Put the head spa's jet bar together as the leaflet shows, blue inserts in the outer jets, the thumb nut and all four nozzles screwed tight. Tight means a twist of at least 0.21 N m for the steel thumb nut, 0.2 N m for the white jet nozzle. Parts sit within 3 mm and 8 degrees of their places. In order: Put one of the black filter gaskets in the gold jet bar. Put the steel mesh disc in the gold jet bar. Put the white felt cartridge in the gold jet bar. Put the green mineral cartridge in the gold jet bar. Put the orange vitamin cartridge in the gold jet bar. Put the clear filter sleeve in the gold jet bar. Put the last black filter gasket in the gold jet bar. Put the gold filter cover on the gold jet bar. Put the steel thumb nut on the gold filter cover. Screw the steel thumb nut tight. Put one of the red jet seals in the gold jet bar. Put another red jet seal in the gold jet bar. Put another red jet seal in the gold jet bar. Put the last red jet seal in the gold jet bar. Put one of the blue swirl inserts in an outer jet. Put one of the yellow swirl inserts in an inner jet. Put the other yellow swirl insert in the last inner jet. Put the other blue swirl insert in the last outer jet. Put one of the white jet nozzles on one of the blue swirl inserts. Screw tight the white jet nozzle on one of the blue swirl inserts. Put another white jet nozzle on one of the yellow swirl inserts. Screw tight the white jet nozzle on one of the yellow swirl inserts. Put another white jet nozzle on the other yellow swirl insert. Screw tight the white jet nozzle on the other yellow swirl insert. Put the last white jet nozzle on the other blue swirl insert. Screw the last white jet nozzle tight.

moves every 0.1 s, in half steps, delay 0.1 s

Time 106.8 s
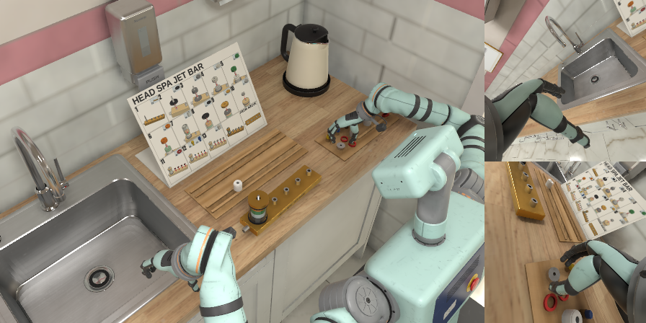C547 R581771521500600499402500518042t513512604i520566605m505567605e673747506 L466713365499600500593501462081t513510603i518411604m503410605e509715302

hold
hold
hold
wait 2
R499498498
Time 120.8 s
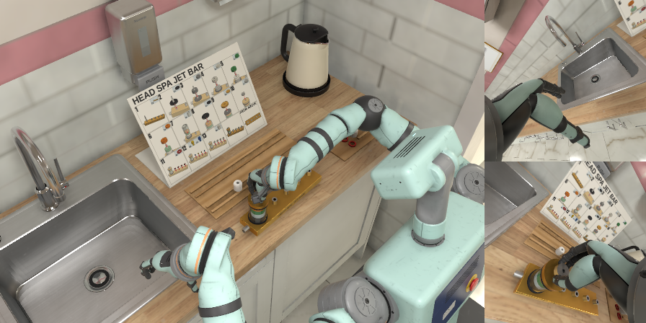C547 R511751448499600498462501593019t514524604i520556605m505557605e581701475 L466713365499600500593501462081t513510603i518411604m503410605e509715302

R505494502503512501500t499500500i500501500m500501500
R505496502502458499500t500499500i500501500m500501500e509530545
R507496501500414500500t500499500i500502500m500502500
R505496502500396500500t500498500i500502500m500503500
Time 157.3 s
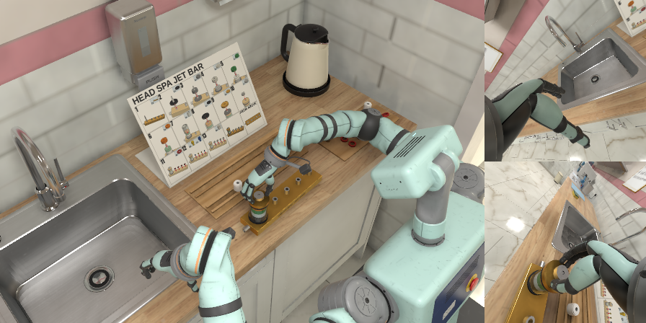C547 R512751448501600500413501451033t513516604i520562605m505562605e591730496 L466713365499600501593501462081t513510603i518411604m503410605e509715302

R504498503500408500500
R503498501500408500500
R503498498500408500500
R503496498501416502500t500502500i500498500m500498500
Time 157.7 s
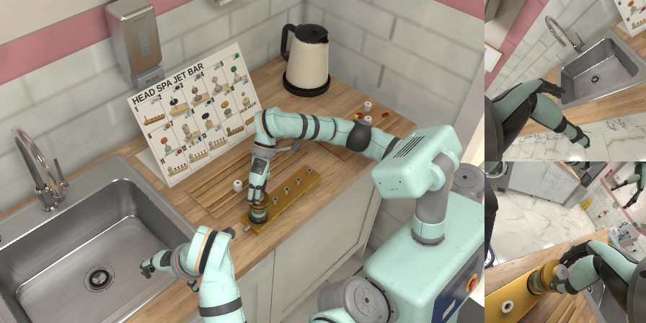C547 R512752449501600499466500406033t513516604i520562605m505562605e583734488 L466713365499600500593501462081t513510603i518411604m503410605e509715302

R504496500501448502500t500508500i500492500m500492500
R503498501503482501500t500502500i500499500m500499500
Rt500508498i499497499m500497499
R504498500502500499500t501515496i499496499m500496498
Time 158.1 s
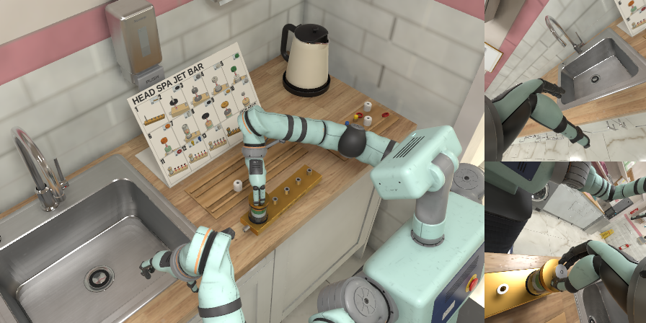C547 R512752449501600500498500400026t513520604i520558605m505558605e577730480 L466713365499600500593501462081t513510603i518411604m503410605e509715302

Rt501520494i499492498m499492497
R503496496500500500500
R504496495500506500500t501519494i499492498m500492497
R503496496500536500500m500492498
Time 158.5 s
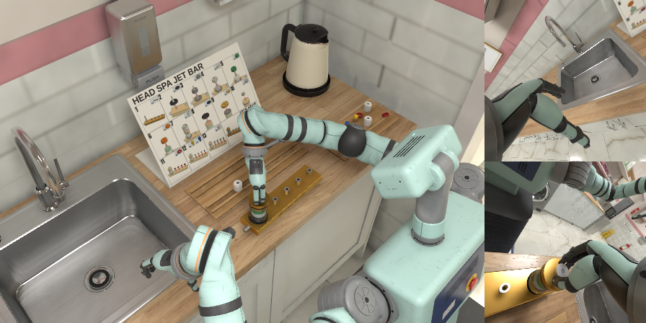C547 R512752449501600500497500400020t513523604i520555604m505556604e577730479 L466713365499600500593501462081t513510603i518411604m503410605e509715302

R503496496500560500500t501520494
R503494498499544503500
Rt505520493
R499496498500504500500m499491496
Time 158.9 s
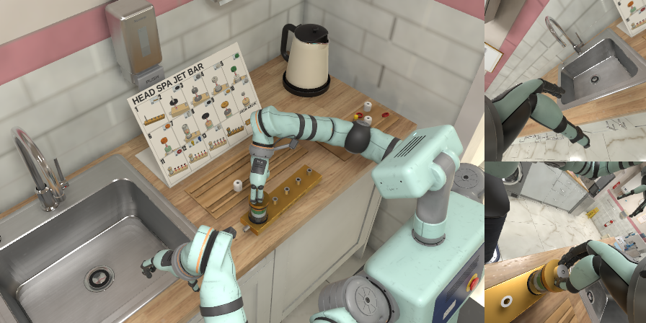C547 R512752449500600500468500405019t509523604i520554604m506556605e582733486 L466713365499600500593502462081t513510603i518411604m503410605e509715302

Rt508520493
R501496497500506500500
R501496497500520500500
R499496498500534500500
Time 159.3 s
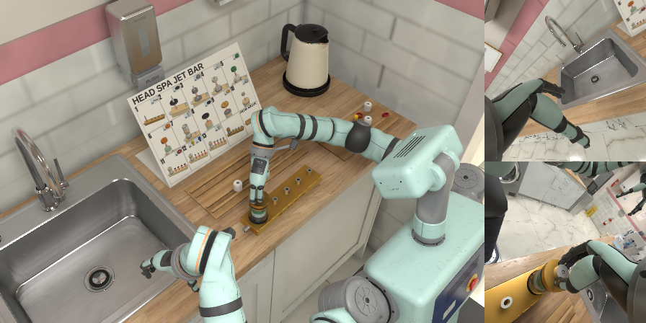C547 R512752449501600500465500406019t510523604i520553604m505556604e582733487 L466713365499600500593501462081t513510603i518411604m503410605e509715302

R501496497500542500500
R502496499500540500500t509520493
R502496499498524501500
hold
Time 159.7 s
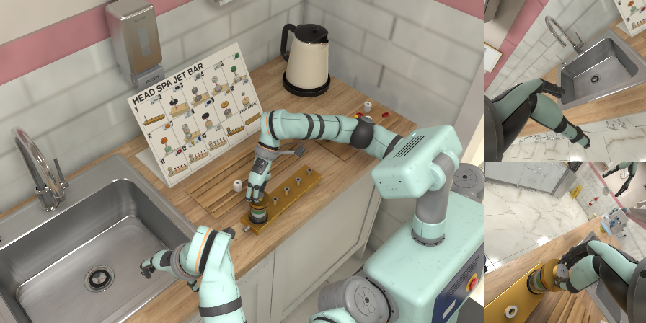C547 R511752449501600500441500419018t509524603i520555605m505554604e586734491 L466713365499600500593501462081t513510603i518411604m503410605e509715302

Rt510520494i498492498m500494498
R504496495501502502500
Rt511520494
hold
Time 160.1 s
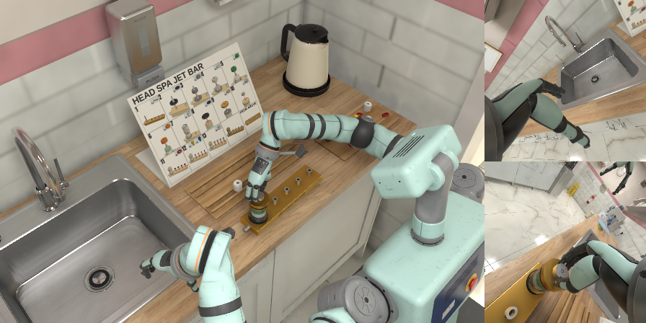C547 R511752449500600499440500420019t509524604i519555605m505554604e587734492 L466713365499600500593501462081t513510603i518411604m503410605e509715302

R504496495500504500500
R504496495500512500500
R504496495500520500500t512520493
R505496497500516500500
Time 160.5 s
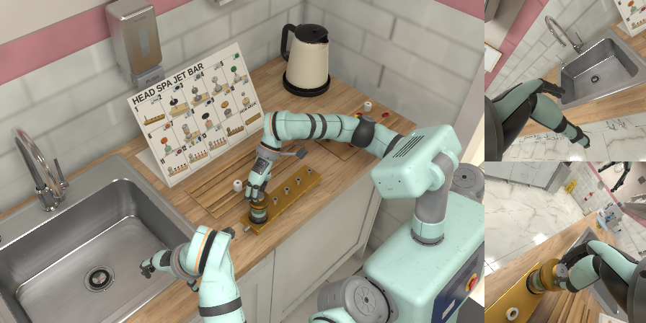C547 R511752449500600500434500425019t509524604i519555605m505554604e588734493 L466713365499600500593501462081t513510603i518411604m503410605e509715302

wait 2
Rt513520493i499491497
Rt510515495i499493498m500495498
R504496495t504505499i499498499m500498499
Rt500499500i500501500m500501500
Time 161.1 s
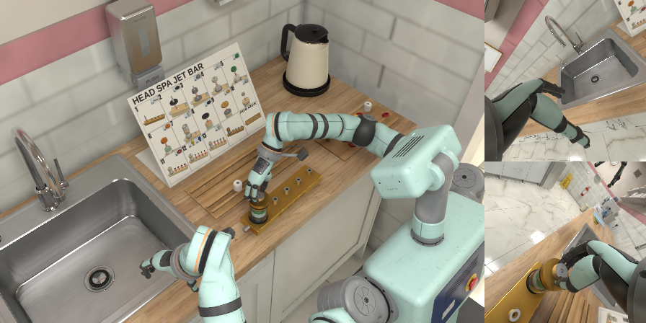C547 R511752449500600500432500427019t509524604i520555605m505555604e588734493 L466713365499600500593501462081t513510603i518411604m503410605e509715302

R504498495t500499500i500502500
R504498495500502500500t501499500i500502500m500502500
Rt502499500i500503500m500503500
Rt502495500i500506500m500506500
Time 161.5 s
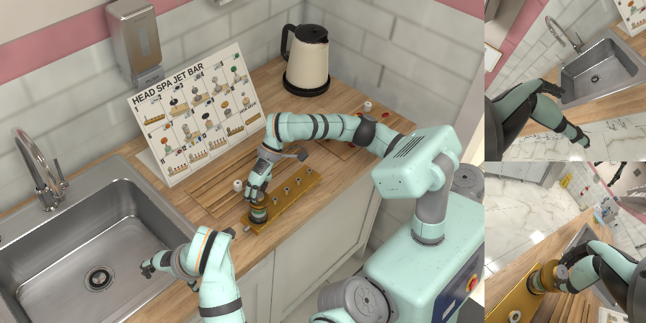C547 R512752448501600500431500427025t508520604i520558605m505557604e588734493 L466713365499600500593501462081t513510603i518411604m503410605e509715302

Rt504494500
Rt505494500m500505501
R504494500t503497500
R502480499t501500501
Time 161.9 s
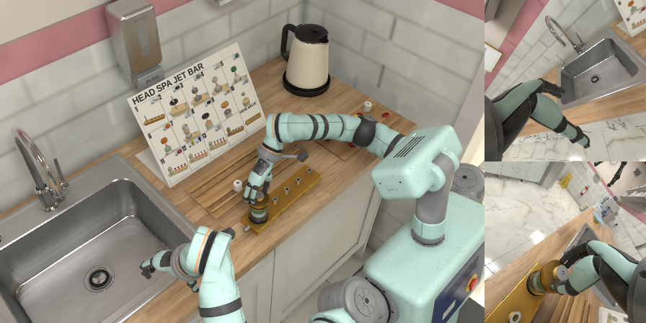C547 R512752448501600500431500427036t512514604i520563605m505562605e588734493 L466713365499600500593501462081t513510603i518411604m503410605e509715302

R502468499i500501500
R502476499t500501500
hold
hold
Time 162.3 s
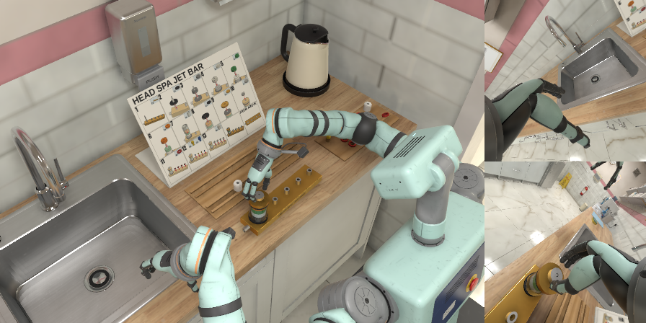C547 R511747448501600500431500427036t512515605i520563605m505563605e587731492 L466713365499600500593501462081t513510603i518411604m503410605e509715302

hold
Ri500501501
Rt500494501i499508502m500493497
Rt500485501i496516501m499481484
Rt500478500i495521499m500475468
Rt500480498i495517497m501482463
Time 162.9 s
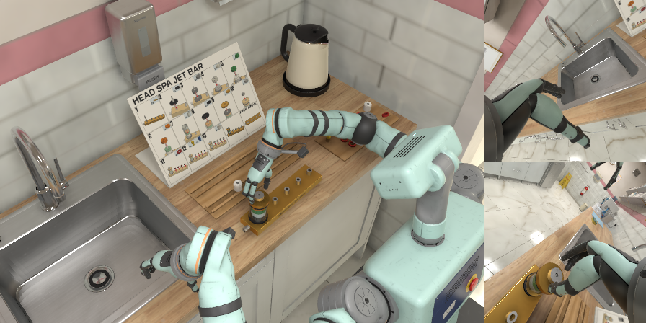C547 R511748448501600500431500427044t512506605i518575607m504550595e587731492 L466713365499600500593501462081t513510603i518411604m503410605e509715302

Rm501492477
Ri498504499
Rm500500495
hold
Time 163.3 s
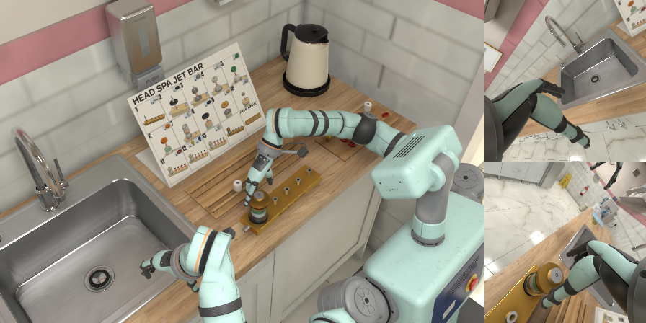C547 R511748448501600500431500427060t512490603i513589604m505537566e587731492 L466713365499600500593501462081t513510603i518411604m503410605e509715302

Rm500500497
R510492506500502500500t501502500i500499500
R524484519500504500500
R541490536500508500500t500508500i499495501
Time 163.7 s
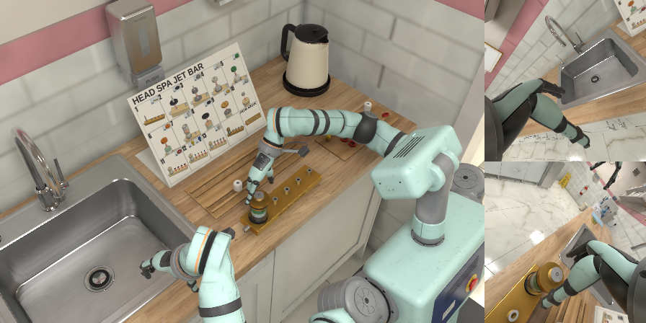C547 R512747449501600500431500428058t513491603i513586605m505537562e588730493 L466713365499600500593501462081t513510603i518411604m503410605e509715302

R559506556498514501500t500508498i500496499e556522546
R570516566498518501500t500511493i500492492e573532553
R572520567500520500500t500506495i500492490
R571522565500518500500t500508491i500491487
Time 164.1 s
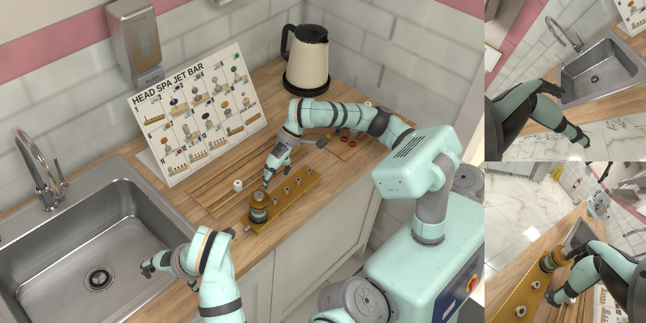C547 R525749461499600499423499436042t513502600i513575602m505537562e600734503 L466713365499600500593501462081t513510603i518411604m503410605e509715302

R570524564500518500500t500511492i500491492
R571524565500518500500t500503498i500500501
R573522569497518499500t500506498i500497500m500500499
R574520571497518499500t500501498i500499498m500500501
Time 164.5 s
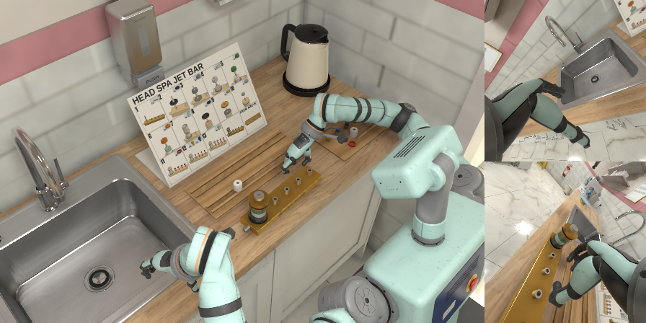C547 R540754476498600499415498448030t513510594i513569595m505537562e620739511 L466713365499600501593501462081t513510603i518411604m503410605e509715302

R573520569500518500500t500501497i500499496
R572524567500518500500t500501498i500500498m500500501e592518504
R574526566500518500500t500503499i500498499e592518496
R575526568500518500500t500506499i501493499m500500498
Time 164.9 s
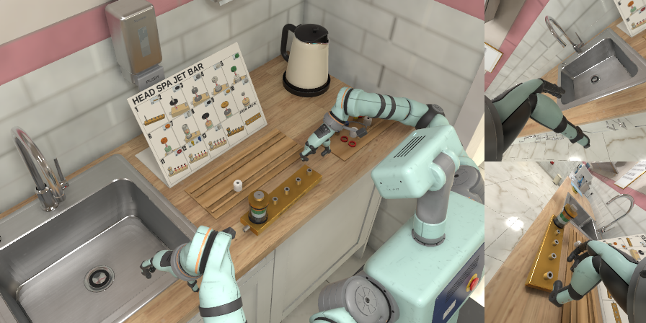C547 R556760491497600498408496460027t513512591i513567592m505537563e642742514 L466713365499600501593501462081t513510603i518411604m503410605e509715302

R576526570500520500500t500502500i500498500m500500499
R578524569499520498500t500502500i500497500
R577520567499518498500t500499500i500501500m500500501
R573520564500518500500
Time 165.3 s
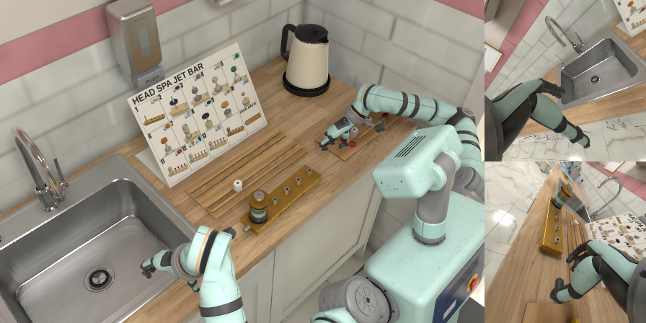C547 R573766506496600498403496474021t513516591i514563591m505537562e663743511 L466713365499600501593501462081t513510603i518411604m503410605e509715302

R569524562500518500500i500501500
R563524559500518500500
R555522554500516500500e545498477
R543522540500512500500e530504483
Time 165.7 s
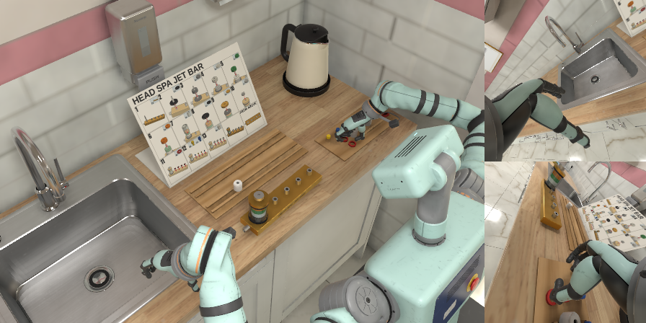C547 R587771520495600498401494488023t513515590i514563591m505537563e679740504 L466713365499600501593501462081t513510603i518411604m503410605e509715302

R524522523502506499500e513508490
R512514509
R505506502
hold
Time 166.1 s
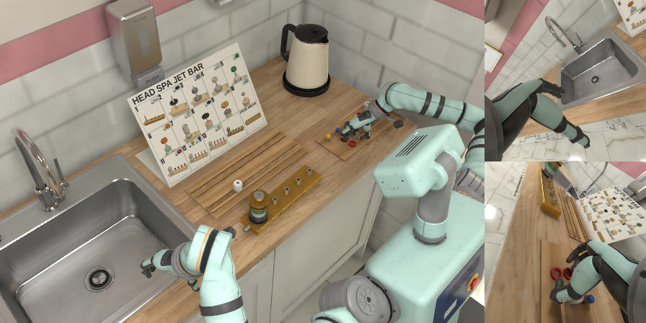C547 R592776525495600499400495492023t513515590i514563591m505537563e684741502 L466713365498600500593502462081t513510603i518411604m503410605e509714301

hold
hold
hold
R501496497
R500496496
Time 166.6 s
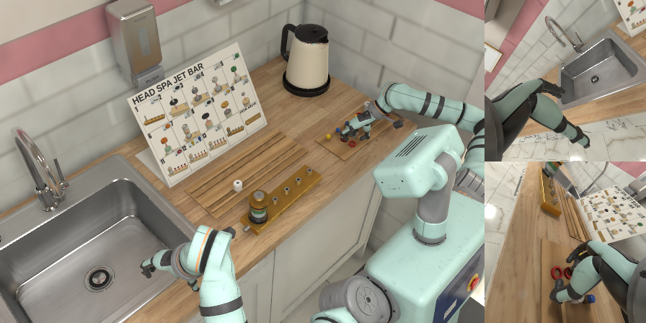C547 R592776525495600499400495492023t513515590i514563591m505537563e683741502 L466713365499600500593501462081t513510603i518411604m503410605e509714302

hold
hold
hold
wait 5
R500510500
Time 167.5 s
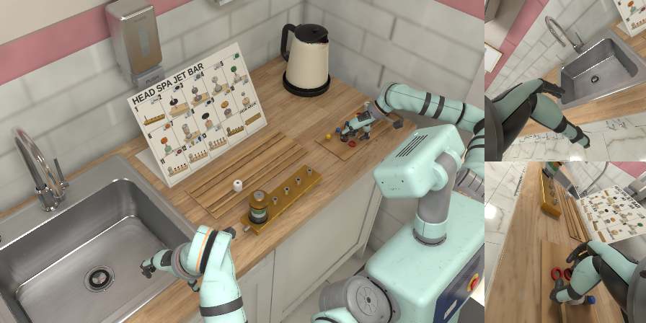C547 R591776525495600499400495492023t513515590i514563591m505537563e683741502 L466713365499600500593501462081t513510603i518411604m503410605e509714302

R501522502
R502524503
R504520503
R502510499
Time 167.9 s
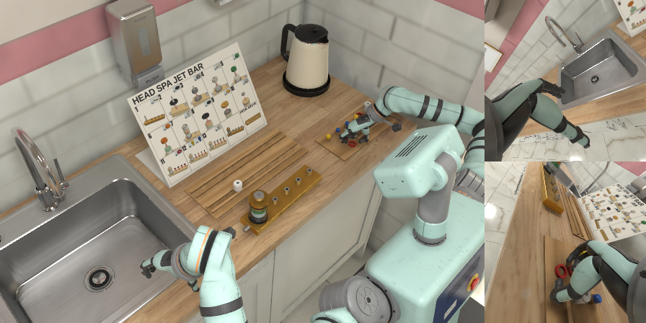C547 R591780525495600499400495492023t513515590i514563591m505537563e683743502 L466713365499600500593501462081t513510603i518411604m503410605e509714302

R502502499
hold
Rt501502501i500497501
Rt501504501i500495501
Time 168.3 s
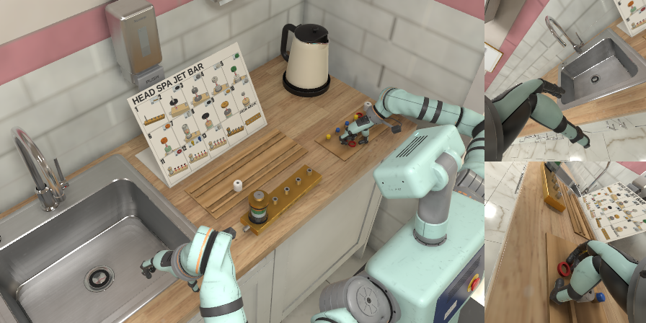C547 R591781525495600499400495492022t513515590i514563591m505537563e683744502 L466713365499600500593502462081t513510603i518411604m503410605e509714302

Ri501495500
Ri501495500
Ri501495500
Rt501503500i501495500
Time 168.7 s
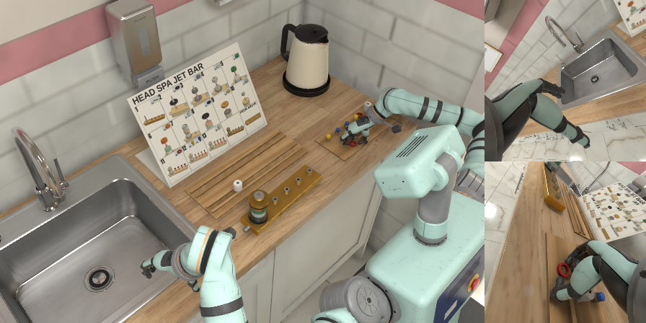C547 R592781525495600499400495492017t513517590i514557592m505537563e683744502 L466713365499600500593502462081t513510603i518411604m503410605e509714302

Rt501504501i501495500
Ri500495500
Ri499499500
Rt500501500i500499499m500500499
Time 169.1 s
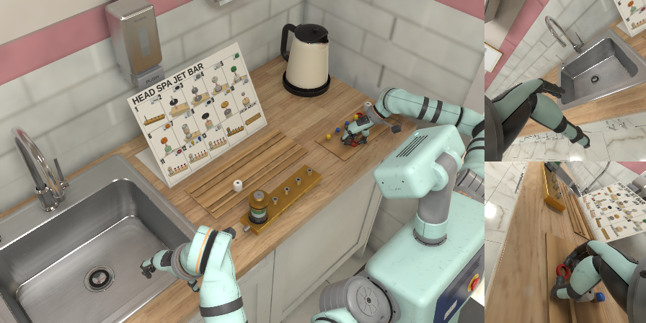C547 R591781525495600499400495492013t514520591i515553592m505537563e683744502 L466713365499600500593501462081t513510603i518411604m503410605e509714302

Rm500500498
Rm500500497
hold
R499500498
R500492500
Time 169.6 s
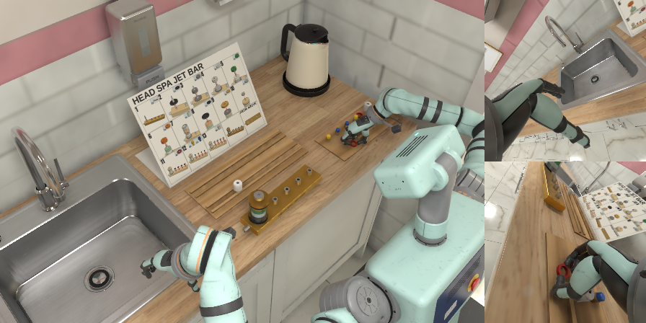C547 R591781525495600499400495492012t514520590i515554592m505537560e683744502 L466713365499600500593501462081t513510603i518411604m503410605e509714302

R498480501
R498470497
R495466491t500501499i500497499m500500499
R482464476499500503500
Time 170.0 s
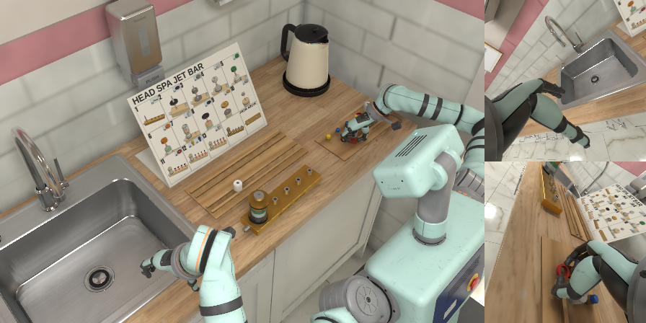C547 R591777525495600499400495492012t514520591i515553592m505537559e683742502 L466713366499600500593501462081t513510603i518411604m503410605e509714302

R463462459
R445464446498500505500
R433464439499500507500
R430468436499500507500
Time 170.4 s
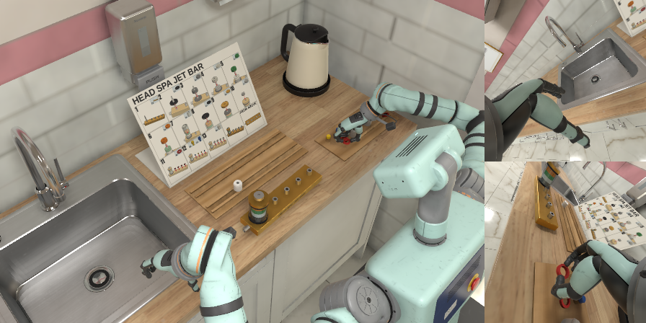C547 R581769516492600498401492492012t514520590i515553592m505537559e678741505 L466713365498600500593502462081t513510603i518411604m503410605e509714302

R429472432499500507500
R430472429499500507500
R432474428498500508500e425518522
R427476427499500510500e415520520
